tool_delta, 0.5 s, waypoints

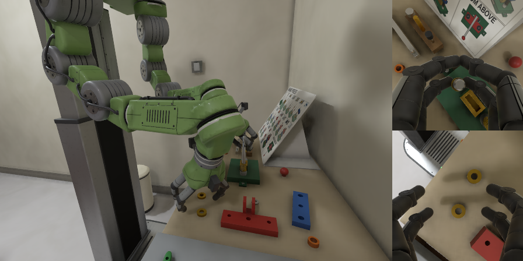R -13 302 413, -18 90 40, 91 0 41, 84, tips 18 -52 146, 18 47 146, -18 44 145, -18 -46 146. L 177 254 648, 51 79 35, 57 0 -82, 0, tips 19 8 143, 18 -4 142, -18 -13 145, -18 15 146. Base. Camera 345, -2 28 96, 100 6 0

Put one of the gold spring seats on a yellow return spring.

R500500500500500500463t500518488i500481484m500484486r500519484 L482501521500500500500t500494497i500508496m500518492r500481492 B500500500
